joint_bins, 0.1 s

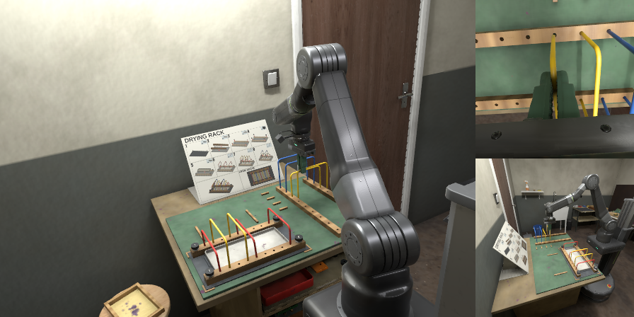R joints 12 45 70 0 65 78, 608 -184 161, 0 0 -100, 100 1 0, 5. Torso joints 459. Base. Camera -362 469 690, 86 -35 -37, -41 -91 -10

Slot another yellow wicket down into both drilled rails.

125 119 131 128 134 120 0 128 128 128 128
